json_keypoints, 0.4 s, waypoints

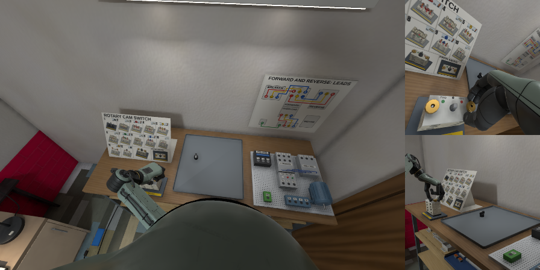R 400 338 111, 0 -1 -100, 89 -46 0, 31, tips 19 31 149, 30 81 150, 8 81 150, -13 49 80. Base. Camera 103 16 952, 60 13 -79, 21 -98 0
{"arm": {"points": [399.9, 338.7, 230.7, 377.1, 349.5, 110.7, 422.1, 325.9, 110.8], "thumb": [19.2, 30.9, 149.0], "index": [30.4, 80.6, 150.0], "middle": [8.5, 81.1, 149.6], "ring": [-13.4, 48.8, 79.6]}, "base": [0.0, 0.0, 0.000]}

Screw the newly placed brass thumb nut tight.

{"arm": {"points": [399.0, 335.8, 232.1, 373.4, 336.8, 112.2, 423.9, 334.7, 112.1], "thumb": [19.0, 31.1, 149.0], "index": [30.4, 80.5, 150.0], "middle": [8.5, 81.2, 149.6], "ring": [-13.0, 49.2, 79.2]}}
